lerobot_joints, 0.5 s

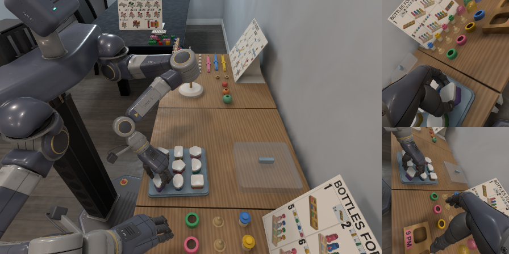R joints 84 79 -62 94 109 -94 -47, 400 -361 212, 0 0 -100, 50 86 0, 96, tips 15 -12 123, 21 106 124, 4 106 125, -13 107 122, -28 104 102. L joints -9 97 -111 112 51 -81 115, 333 -95 66, 2 -1 -100, -96 26 -2, 38, tips 14 -20 124, 23 -72 125, 6 -72 125, -10 -43 56, -22 -41 51. Torso joints 482. Camera 564 -514 759, -17 71 -68, 97 22 -2
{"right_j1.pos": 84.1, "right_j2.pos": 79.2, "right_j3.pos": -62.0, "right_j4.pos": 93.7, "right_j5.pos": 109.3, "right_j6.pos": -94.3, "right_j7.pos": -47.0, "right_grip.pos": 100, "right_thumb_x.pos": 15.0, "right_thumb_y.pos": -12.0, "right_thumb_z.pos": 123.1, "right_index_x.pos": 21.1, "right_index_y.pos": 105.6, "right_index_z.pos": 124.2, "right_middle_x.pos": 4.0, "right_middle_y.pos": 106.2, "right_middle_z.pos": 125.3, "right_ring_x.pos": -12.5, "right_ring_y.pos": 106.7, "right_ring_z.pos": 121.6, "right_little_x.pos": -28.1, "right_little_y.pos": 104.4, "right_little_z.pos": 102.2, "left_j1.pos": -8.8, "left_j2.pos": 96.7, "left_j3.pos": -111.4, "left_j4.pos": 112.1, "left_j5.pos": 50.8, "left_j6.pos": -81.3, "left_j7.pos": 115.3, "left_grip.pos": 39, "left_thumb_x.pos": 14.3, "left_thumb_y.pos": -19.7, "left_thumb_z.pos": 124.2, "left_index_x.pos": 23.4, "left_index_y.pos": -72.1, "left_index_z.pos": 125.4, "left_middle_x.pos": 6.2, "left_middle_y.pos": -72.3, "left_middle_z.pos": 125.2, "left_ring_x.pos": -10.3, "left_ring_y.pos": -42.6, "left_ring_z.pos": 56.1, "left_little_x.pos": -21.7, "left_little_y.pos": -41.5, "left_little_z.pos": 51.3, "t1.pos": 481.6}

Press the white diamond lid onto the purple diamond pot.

{"right_j1.pos": 84.1, "right_j2.pos": 79.2, "right_j3.pos": -62.0, "right_j4.pos": 93.7, "right_j5.pos": 109.3, "right_j6.pos": -94.3, "right_j7.pos": -47.0, "right_grip.pos": 100, "right_thumb_x.pos": 14.9, "right_thumb_y.pos": -11.9, "right_thumb_z.pos": 123.1, "right_index_x.pos": 21.1, "right_index_y.pos": 105.6, "right_index_z.pos": 124.3, "right_middle_x.pos": 3.9, "right_middle_y.pos": 106.2, "right_middle_z.pos": 125.3, "right_ring_x.pos": -12.6, "right_ring_y.pos": 106.7, "right_ring_z.pos": 121.6, "right_little_x.pos": -28.2, "right_little_y.pos": 104.3, "right_little_z.pos": 102.2, "left_j1.pos": -8.2, "left_j2.pos": 96.3, "left_j3.pos": -111.8, "left_j4.pos": 112.6, "left_j5.pos": 49.7, "left_j6.pos": -80.5, "left_j7.pos": 115.5, "left_grip.pos": 24, "left_thumb_x.pos": 15.5, "left_thumb_y.pos": -36.7, "left_thumb_z.pos": 120.7, "left_index_x.pos": 22.6, "left_index_y.pos": -64.1, "left_index_z.pos": 124.0, "left_middle_x.pos": 5.5, "left_middle_y.pos": -64.6, "left_middle_z.pos": 122.5, "left_ring_x.pos": -10.6, "left_ring_y.pos": -42.6, "left_ring_z.pos": 55.7, "left_little_x.pos": -21.1, "left_little_y.pos": -41.0, "left_little_z.pos": 51.7, "t1.pos": 481.6}
